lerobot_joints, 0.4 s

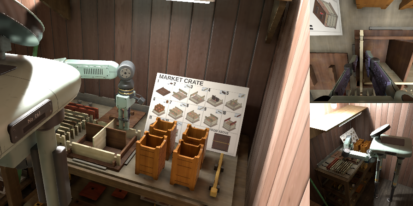R joints -36 111 79 114 67 91 19, 612 -178 92, 0 0 -100, -99 15 0, 22. Torso joints 602. Base. Camera -379 -470 663, 90 15 -41, 19 -98 6
{"j1.pos": -36.4, "j2.pos": 110.6, "j3.pos": 78.7, "j4.pos": 113.8, "j5.pos": 66.7, "j6.pos": 91.4, "j7.pos": 18.9, "grip.pos": 18, "t1.pos": 602.3, "forward.pos": 0.0, "left.pos": 0.0, "turn_left.pos": 0.0}

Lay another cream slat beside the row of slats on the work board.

{"j1.pos": -36.5, "j2.pos": 109.4, "j3.pos": 80.6, "j4.pos": 115.4, "j5.pos": 68.6, "j6.pos": 89.7, "j7.pos": 18.2, "grip.pos": 18, "t1.pos": 602.3, "forward.pos": -0.2, "left.pos": -0.1, "turn_left.pos": 0.0}
